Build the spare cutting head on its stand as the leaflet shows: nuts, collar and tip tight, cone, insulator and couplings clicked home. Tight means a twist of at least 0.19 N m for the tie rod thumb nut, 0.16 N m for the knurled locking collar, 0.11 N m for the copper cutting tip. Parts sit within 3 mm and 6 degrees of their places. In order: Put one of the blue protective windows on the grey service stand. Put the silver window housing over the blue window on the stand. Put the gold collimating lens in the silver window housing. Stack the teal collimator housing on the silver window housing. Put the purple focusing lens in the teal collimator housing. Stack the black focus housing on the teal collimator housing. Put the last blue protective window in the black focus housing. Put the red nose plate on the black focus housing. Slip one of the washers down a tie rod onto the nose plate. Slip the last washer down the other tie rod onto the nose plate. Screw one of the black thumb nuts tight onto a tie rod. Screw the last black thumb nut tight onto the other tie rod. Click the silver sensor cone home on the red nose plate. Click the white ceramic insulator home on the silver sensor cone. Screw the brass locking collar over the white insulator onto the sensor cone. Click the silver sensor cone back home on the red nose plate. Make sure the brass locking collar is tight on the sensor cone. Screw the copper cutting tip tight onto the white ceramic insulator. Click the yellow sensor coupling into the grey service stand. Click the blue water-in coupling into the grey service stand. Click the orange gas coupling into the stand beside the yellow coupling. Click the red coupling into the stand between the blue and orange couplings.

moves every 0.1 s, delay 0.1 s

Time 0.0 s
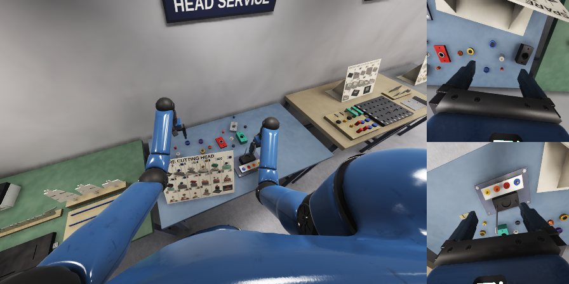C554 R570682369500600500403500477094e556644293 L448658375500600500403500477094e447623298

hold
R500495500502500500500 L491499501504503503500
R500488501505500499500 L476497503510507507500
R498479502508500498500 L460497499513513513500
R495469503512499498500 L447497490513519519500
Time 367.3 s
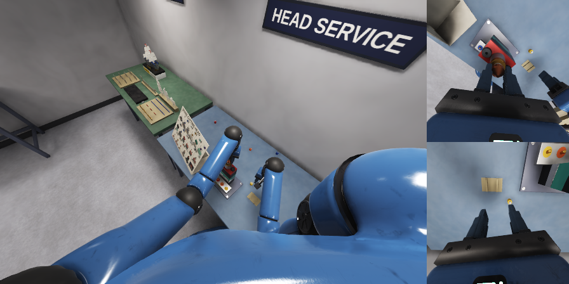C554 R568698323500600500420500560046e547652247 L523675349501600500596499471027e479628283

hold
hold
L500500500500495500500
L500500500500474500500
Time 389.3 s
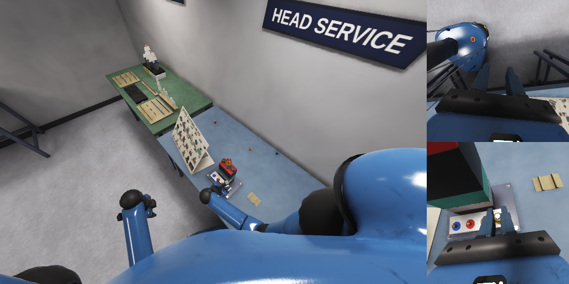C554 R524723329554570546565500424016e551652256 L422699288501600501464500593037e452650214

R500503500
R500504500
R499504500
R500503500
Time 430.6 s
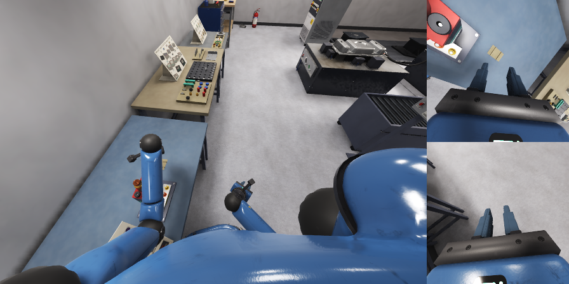C554 R547697321544571555578500437026e574644229 L419657349468591528464461585043e441645267

L447483518502485496500
L443490511500484496500
L442496503498484496500
L442504493496484496500
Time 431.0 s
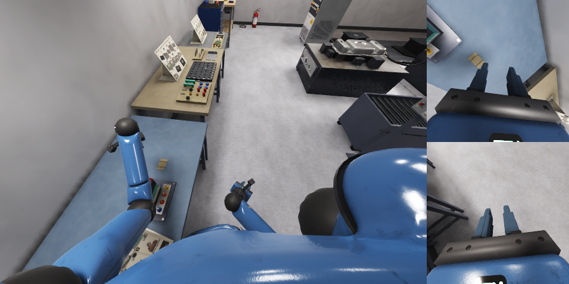C554 R547697321544571555578500437026e574644229 L395650356469593522442464573043e430637279

L444511485494484495500
L447516478493484495500
L451520472492484496500
L455523467491485496500
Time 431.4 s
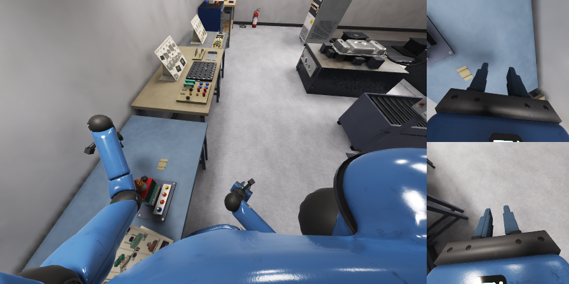C554 R548697321544571555578500437026e574644229 L370656349473596505423475559043e418632281

L459524463491486495500
L463524459492487495500
L465524456492487496500
L469525454491488496500
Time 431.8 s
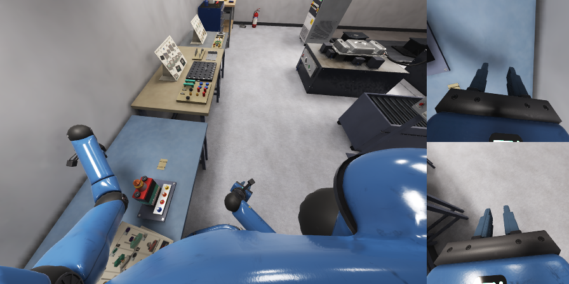C554 R548697321544571555578500437026e574644229 L352667332481597487411489544043e409631277

L472524452491488496500
L474523450492488497500
L477522448492489498500
L480521446492490498500
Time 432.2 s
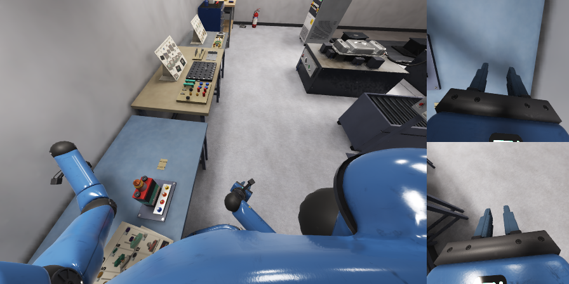C554 R548697321544571555578500437026e574644229 L340678310491595472404499527043e402631271

L481520445492490497500
L483518445492490498500
L485517444492490499500
L488516443492491499500
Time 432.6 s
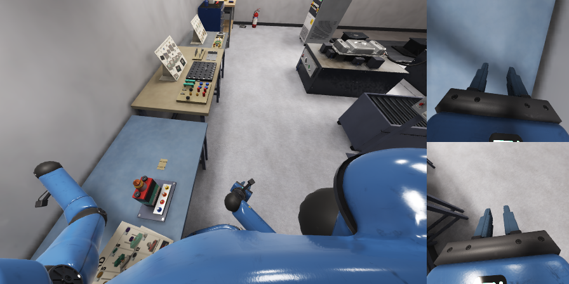C554 R548697321544571555578500437026e574644229 L331687286500591459401505511043e397632263

L489514442492492499500
L491513441492492499500
L493512440493492499500
L494510440493493500500
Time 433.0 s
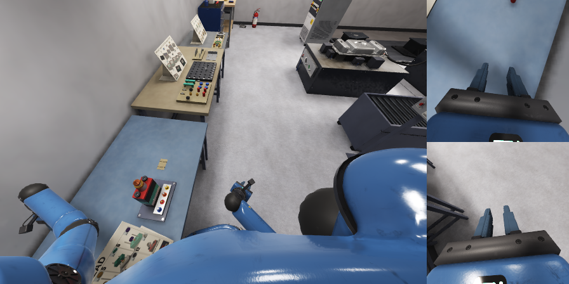C554 R548697321544571555578500437026e574644229 L327693259508586449400507497043e394633254

L495508440492494501500
L496507440491494501500
L498506440491495501500
L498504443492496502500
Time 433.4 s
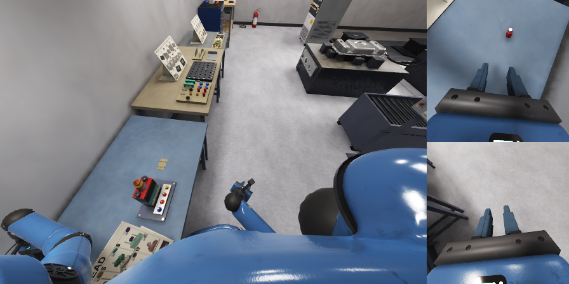C554 R548697321544571555578500437026e574644229 L324697232513579440401506486043e392634245

L499503447492496502500
L499502455493497502500
L499502465495499502500
L499504477496500501500
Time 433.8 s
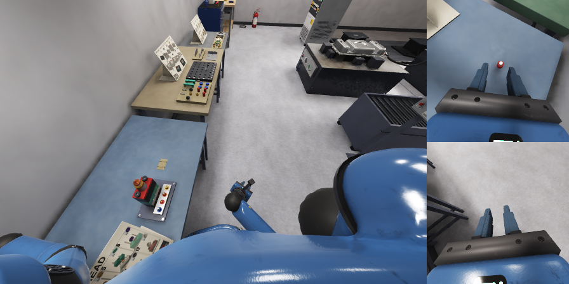C554 R548697321544571555578500437026e574644229 L324699210514573433402502481043e392635238

L499504487
L499503494499500501500
hold
L500500500499500500500
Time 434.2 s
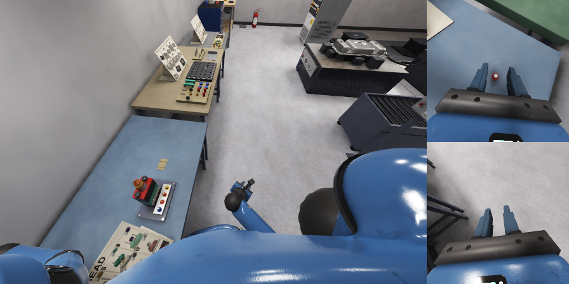C554 R548697321544571555578500437026e574644229 L324701205514571431402500481043e391635237

hold
hold
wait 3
L500500501
hold
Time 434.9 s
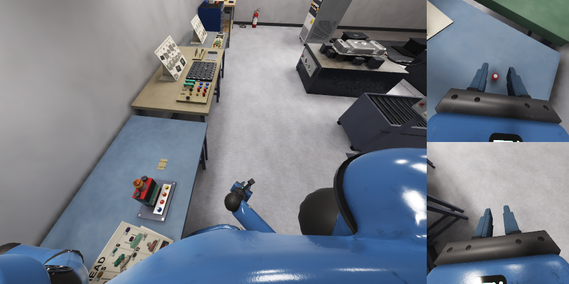C554 R548697321544571555578500437026e574644229 L323700205514571430402500481043e391634237

hold
hold
L501510499
L502519498
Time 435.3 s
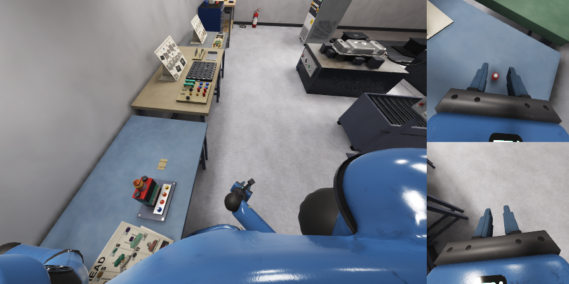C554 R547697321544571555578500437026e574644229 L324702205514571430402500481043e390634237

L502520499501499500500
L500517500501499500460
L500512500500500500460
L500506500500500500460
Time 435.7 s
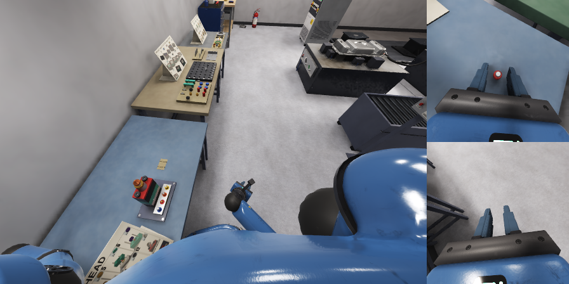C554 R548697321544571555578500437026e574644229 L324710205514571431402500480043e385629238

L500502500
L500500500
hold
L500500500
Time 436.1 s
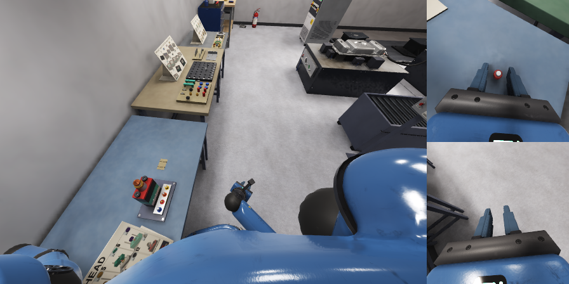C554 R547697321544571555578500437026e574644229 L324711205514571431402500480027e384629238

L500500500500501500473
hold
hold
hold
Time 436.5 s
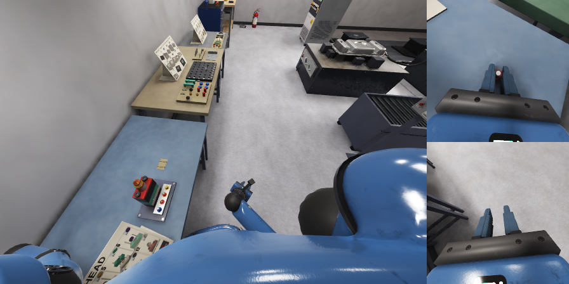C554 R547697321544571555578500437026e574644229 L324711205514571431402500481016e385629238

hold
L500498500
L500494501
L499487504
L496482510501501501500
L491480526504503501500
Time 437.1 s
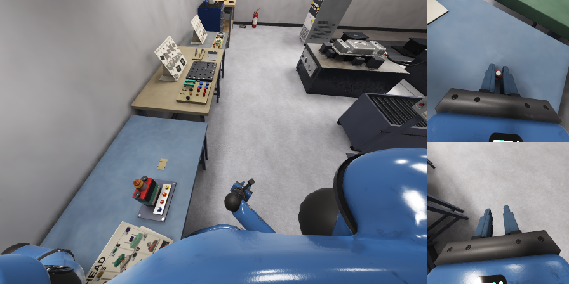C554 R548697321544571555578500437026e574644229 L324707206513571431402500481016e389632238

L487479543506504500500
L486478553506506500500
L487479556507507501500
L489480557508508501500
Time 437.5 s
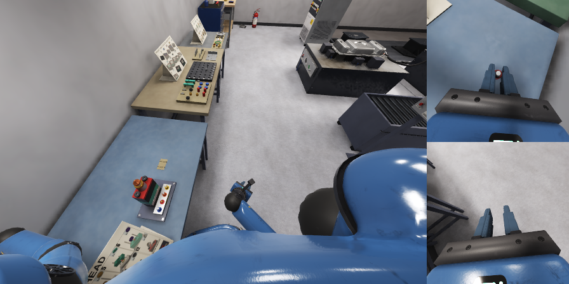C554 R548697321544571555578500437026e574644229 L318697226507577437401500489016e389632246

L492480558508508501500
L495480558508508501500
L497480559508509501500
L501480559508510500500
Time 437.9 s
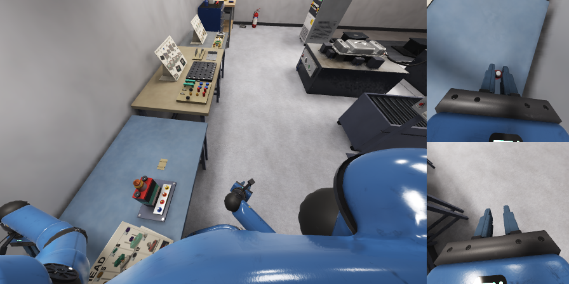C554 R548697321544571555578500437026e574644229 L315687255497585447400499503016e390630255

L504480559508510500500
L506480558508510501500
L509480557508511501500
L513480557508512501500
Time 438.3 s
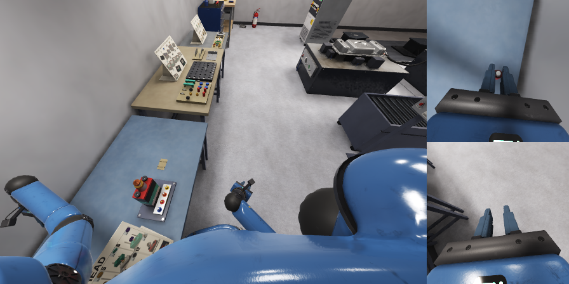C554 R548697321545571555578500437026e574644229 L318678281489591459402497520016e393628263

L516480556508512501500
L520480555507512500500
L523480555507512500500
L526480553508513501500
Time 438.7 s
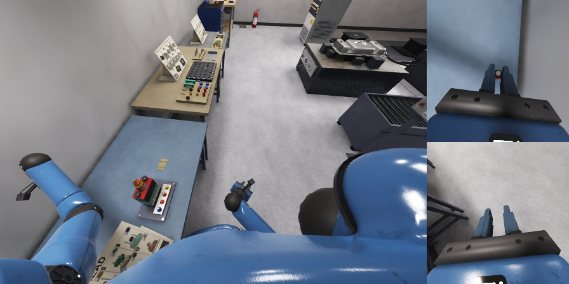C554 R548697321545571555578500437026e574644229 L325670303482594470407493535016e398628272

L529480551508513502500
L533481548507513501500
L537482546507514501500
L541483544507515502500
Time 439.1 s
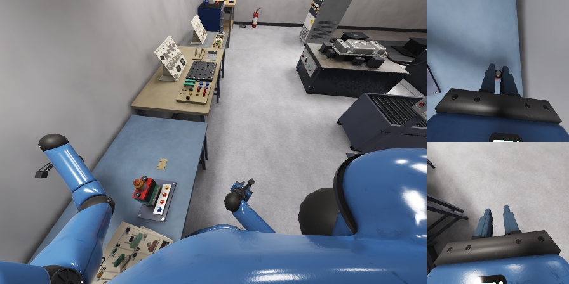C554 R548697321545571555578500437026e574644229 L339662326475596486416486552016e406629277

L544485541506515502500
L547486537506515502500
L550488532506515502500
L553490527506515502500
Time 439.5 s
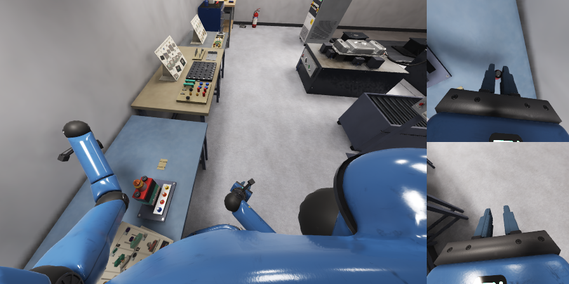C554 R548697321545571555578500437026e574644229 L360655343470595502431477569016e417633280

L556493523505515502500
L558496517504515502500
L559499511504515503500
L560504503503515503500
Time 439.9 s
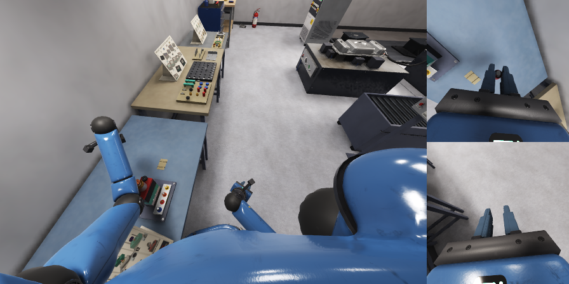C554 R548697321545571555578500437026e574644229 L385652352469594516450469581016e429638277

L560508496501514503500
L557511489500514504500
L554515482499514505500
L550519474498513505500
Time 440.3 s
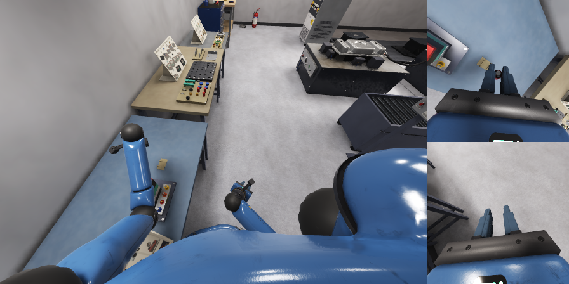C554 R547697321544571555578500437026e574644229 L411656349467591525471465589016e441645265

L546522468496512506500
L539524463495512507500
L533526458494511508500
L526528453493511510500
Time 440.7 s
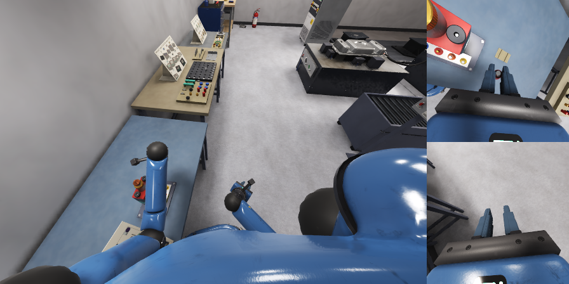C554 R547697321544571555578500437026e574644229 L430666334462589526492469595016e446651245

L518529450492511511500
L509529448491511513500
L502529448491510514500
L494528451491510515500
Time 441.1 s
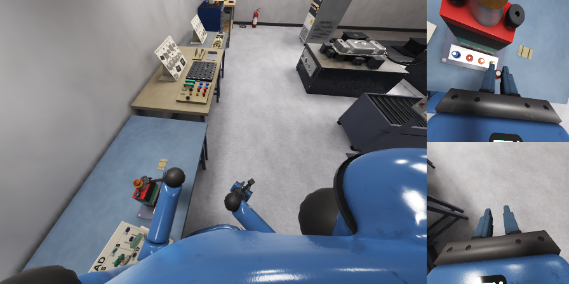C554 R547697321544571555578500437026e574644229 L437679312450583523513481597016e442652223

L489526456492510515500
L488524465493508513500
L489520474495506510500
L492516484497503507500
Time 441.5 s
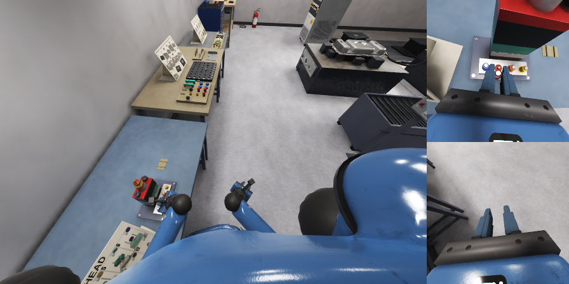C554 R548697321544571555578500437026e574644229 L433690294436574522529496596016e433649209

L495513492498502504500
L498508497
hold
hold
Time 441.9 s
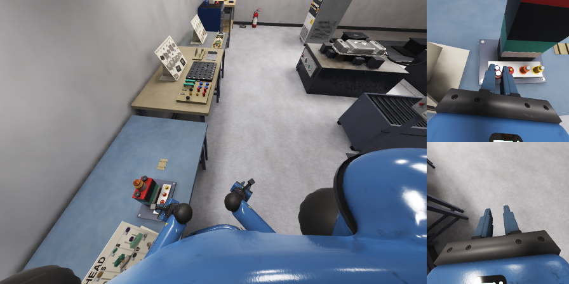C554 R547697321544571555578500437026e574644229 L431695291433571522532500595016e432648208

hold
L500500500
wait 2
L497500509
L495502518501500500500
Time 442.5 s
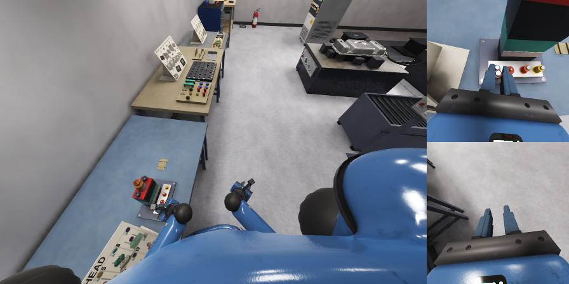C554 R548697321544571555578500437026e574644229 L430695292433571522532500595016e433648209

L494504522
L493505521
L495505516
L497504510
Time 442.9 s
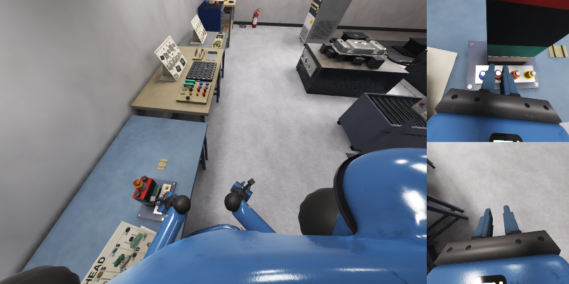C554 R547697321544571555578500437026e574644229 L428697301433571522531500595016e438650213

L499503504
L500502500
L500503499
L500504500
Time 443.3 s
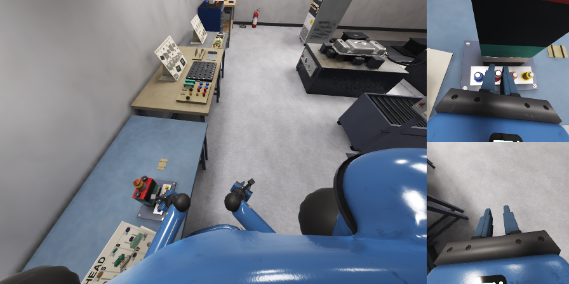C554 R548697321544571555578500437026e574644229 L427699302433571523532499595016e438650214

L500504500
L500503500500500499500
L500503500
hold
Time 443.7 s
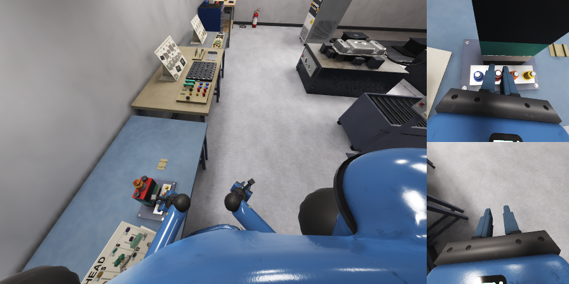C554 R547697321544571555578500437026e574644229 L427700302433571523532499595016e438650214

hold
L500503500
L500506500
L500508500
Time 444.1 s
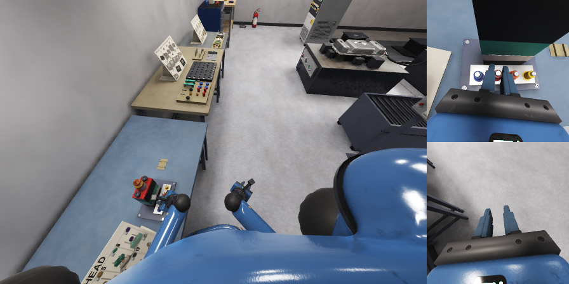C554 R547697321544571555578500437026e574645229 L427701302433571523532499595016e438650215

L500508500
L500509500
L499511500
hold
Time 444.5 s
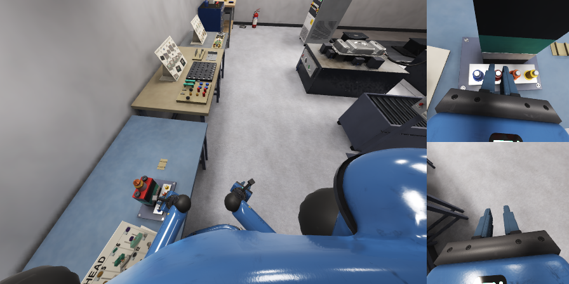C553 R547697321544571555578501437026e573645230 L427702303433570523532499595016e438650215

hold
L500503500
L500500500
L500499500
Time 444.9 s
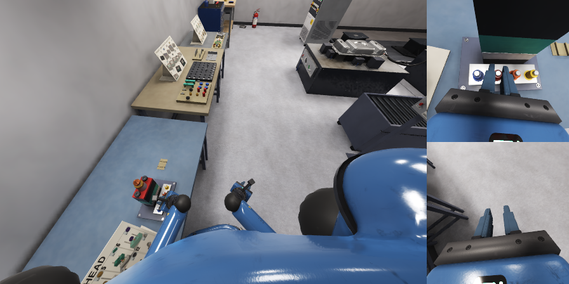C554 R548697321544571555578500437026e574644229 L428702302433571523532499595016e438650215

L500498500
hold
hold
hold
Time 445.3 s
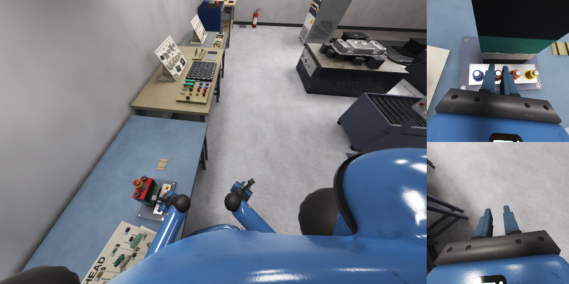C554 R548696321544571555578500437026e574644229 L427702302434571523532499595016e438650214

L500502501
L500505500
hold
hold
L500504500
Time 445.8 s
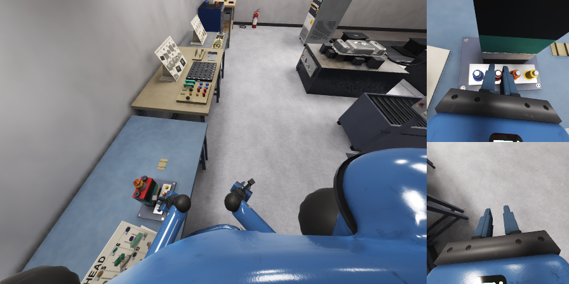C553 R547697321544571555578501437026e574644230 L427702303433570523532499595016e438650215

L500502500500500499510
hold
hold
hold
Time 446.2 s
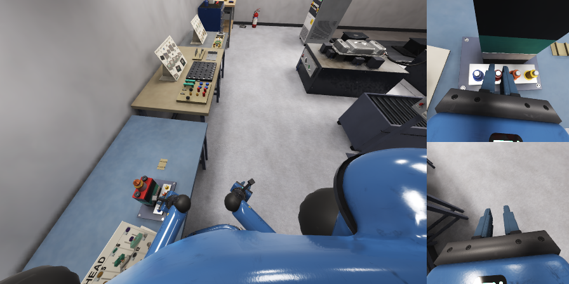C554 R547697321544571555578500437026e574644229 L428702302433571523532499595026e438650215

hold
L500500500
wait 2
R500500500500500500540 L503496499
R500500500500500500540 L508492497
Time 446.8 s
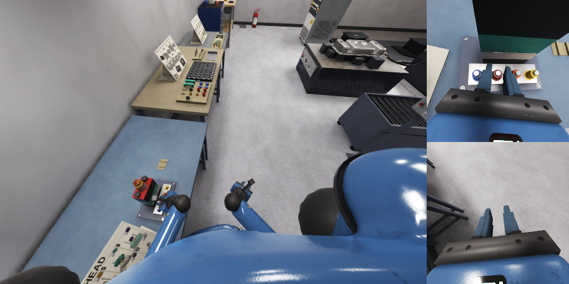C554 R548697321544571555578500437026e574644229 L428702302433571523532499595026e438650215

R500500500500500500540 L513486495
R500500500500500500540 L517481493499500500540
R500500500500500500540 L519475491499500500540
R500500500500500500540 L520472489500500500540
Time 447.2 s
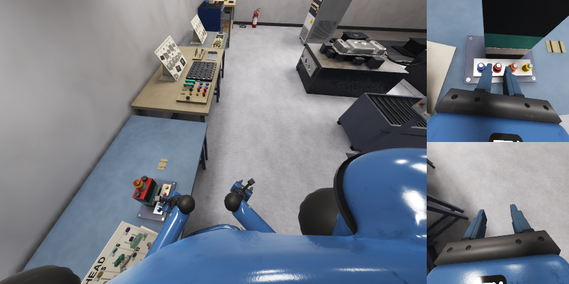C554 R547697321544571555578500437066e574644229 L435694299434571523532499595026e436650215

L518474487500500500540
L514479488500500500540
L510488491500500501540
L506495494499499501539
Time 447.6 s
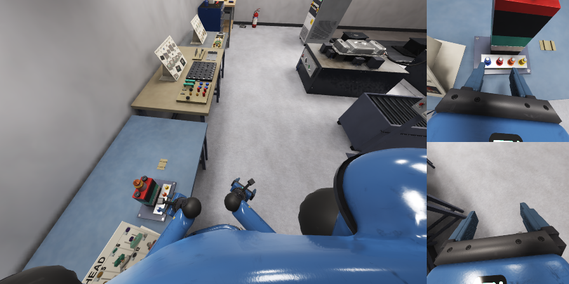C554 R547697321544571555578500437093e574645229 L442685294433571524532499595068e433650216

L503499498
L501501500
hold
hold
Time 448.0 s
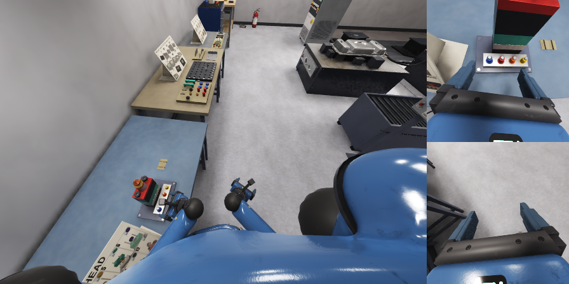C554 R547697321544571555578500437093e574645229 L443685293433571522531500595094e434650217

hold
hold
hold
hold
